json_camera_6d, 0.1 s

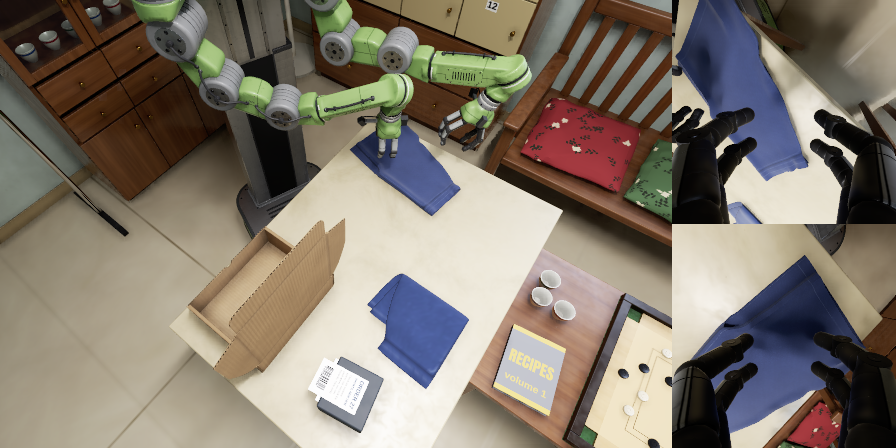R 155 -255 1219, 2 34 94, -4 -94 34, 62, tips 18 -39 147, 18 39 147, -18 38 147, -18 -39 147. L 365 -259 1190, -35 51 79, 94 18 31, 62, tips 18 39 147, 18 -39 147, -18 -39 147, -18 38 147. Base. Camera 995, -2 -51 -86
{"right": {"position": [0.155, -0.255, 1.219], "rotation": [-0.999, 0.042, 0.009, -0.036, -0.939, 0.342], "gripper": 0.062, "thumb": [0.018, -0.039, 0.147], "index": [0.018, 0.039, 0.147], "middle": [-0.018, 0.038, 0.147], "ring": [-0.018, -0.039, 0.147]}, "left": {"position": [0.365, -0.259, 1.190], "rotation": [-0.015, -0.843, 0.538, 0.935, 0.178, 0.306], "gripper": 0.062, "thumb": [0.018, 0.039, 0.147], "index": [0.018, -0.039, 0.147], "middle": [-0.018, -0.039, 0.147], "ring": [-0.018, 0.038, 0.147]}, "base": [0.000, 0.000, 0.000]}

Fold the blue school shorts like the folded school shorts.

{"right": {"position": [0.156, -0.244, 1.212], "rotation": [-0.987, 0.152, -0.043, -0.157, -0.916, 0.368], "gripper": 0.063, "thumb": [0.018, -0.039, 0.147], "index": [0.018, 0.039, 0.147], "middle": [-0.018, 0.038, 0.147], "ring": [-0.018, -0.039, 0.147]}, "left": {"position": [0.349, -0.262, 1.196], "rotation": [0.118, -0.830, 0.545, 0.946, 0.260, 0.192], "gripper": 0.062, "thumb": [0.018, 0.039, 0.147], "index": [0.018, -0.039, 0.147], "middle": [-0.018, -0.039, 0.147], "ring": [-0.018, 0.038, 0.147]}, "base": [0.000, 0.000, 0.000]}
